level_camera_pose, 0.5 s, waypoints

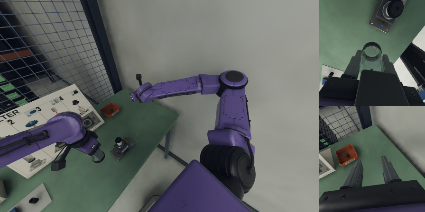R -147 409 523, -45 59 68, 83 0 55, 44. L -280 473 190, 0 100 0, 93 0 -36, 48. Base. Camera 611, 0 69 72, 100 0 0
R463602381455559568583500555044 L430618297500600500593500464048 B500500500

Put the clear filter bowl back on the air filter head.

R463602381455559568584500555044 L440609310500600500570500572037 B501500501
